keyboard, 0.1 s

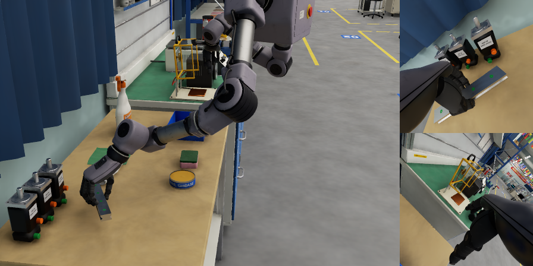R 45 503 2008, 5 100 7, -8 -7 99, 96, tips 15 -12 123, 26 105 124, 5 106 125, -16 106 122, -40 102 103. L -290 680 1133, 0 100 -1, 93 0 36, 24, tips 15 -26 124, 22 -65 125, 5 -66 125, -12 -66 122, -31 -60 110. Base. Camera 750, 1 38 92, 100 -1 0

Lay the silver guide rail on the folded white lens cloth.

L> a1 r3 w22 e3 x15
